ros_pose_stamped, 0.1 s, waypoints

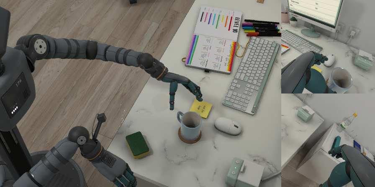R 525 -70 200, 0 0 -100, 100 0 0, 96, tips 15 -12 123, 21 106 124, 4 106 125, -13 107 122, -28 104 102. L 606 336 137, 53 -52 -67, -70 -71 0, 96, tips 15 12 123, 21 -105 125, 3 -106 125, -12 -107 122, -28 -104 102. Camera 885 -581 1459, -28 54 -80, 90 43 -2
right_pose: {position: {x: 0.5254, y: -0.0703, z: 0.1998}, orientation: {x: -0.707, y: -0.707, z: 0.002, w: 0.000}}
right_gripper: {position: 0.0960}
right_thumb: {thumb_x: 0.0150, thumb_y: -0.0120, thumb_z: 0.1231}
right_index: {index_x: 0.0211, index_y: 0.1056, index_z: 0.1242}
right_middle: {middle_x: 0.0040, middle_y: 0.1062, middle_z: 0.1253}
right_ring: {ring_x: -0.0125, ring_y: 0.1067, ring_z: 0.1216}
right_little: {little_x: -0.0281, little_y: 0.1044, little_z: 0.1022}
left_pose: {position: {x: 0.6062, y: 0.3362, z: 0.1371}, orientation: {x: 0.845, y: -0.347, z: 0.376, w: 0.154}}
left_gripper: {position: 0.0960}
left_thumb: {thumb_x: 0.0146, thumb_y: 0.0118, thumb_z: 0.1230}
left_index: {index_x: 0.0211, index_y: -0.1047, index_z: 0.1246}
left_middle: {middle_x: 0.0034, middle_y: -0.1063, middle_z: 0.1254}
left_ring: {ring_x: -0.0125, ring_y: -0.1067, ring_z: 0.1217}
left_little: {little_x: -0.0281, little_y: -0.1044, little_z: 0.1022}

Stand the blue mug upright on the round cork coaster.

right_pose: {position: {x: 0.5257, y: -0.0706, z: 0.1998}, orientation: {x: -0.707, y: -0.707, z: 0.001, w: 0.000}}
left_pose: {position: {x: 0.5874, y: 0.3548, z: 0.1652}, orientation: {x: 0.846, y: -0.350, z: 0.372, w: 0.153}}
left_thumb: {thumb_x: 0.0146, thumb_y: 0.0120, thumb_z: 0.1235}
left_index: {index_x: 0.0210, index_y: -0.1061, index_z: 0.1243}
left_middle: {middle_x: 0.0035, middle_y: -0.1066, middle_z: 0.1253}
left_ring: {ring_x: -0.0124, ring_y: -0.1064, ring_z: 0.1216}
left_little: {little_x: -0.0281, little_y: -0.1054, little_z: 0.1022}
